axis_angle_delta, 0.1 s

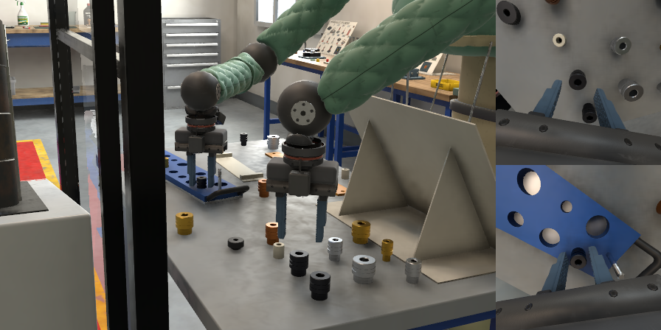R 780 27 38, 0 0 -100, -80 60 0, 33. L 774 479 76, 0 0 -100, -80 61 0, 52. Base. Camera 1263 1332 462, -40 -88 -27, -91 41 1

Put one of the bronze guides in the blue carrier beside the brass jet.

right position: 0.0 0.0 1.1
left position: 0.0 0.0 0.0
base: 0.0 0.0 0.0
